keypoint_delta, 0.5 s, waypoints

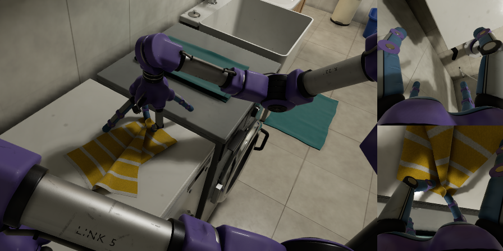R -41 704 708, -1 100 0, -45 -1 90, 37, tips 0 -28 179, 146 0 158, 0 29 179, -146 0 157. L -191 515 159, 0 100 -4, 22 4 98, 195, tips 0 110 179, 110 0 179, 0 -110 179, -110 0 179. Camera 725, 9 70 71, 99 -12 0

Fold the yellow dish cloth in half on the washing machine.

R500500500493499514507500487t500509500i500500500m500492500r500500500
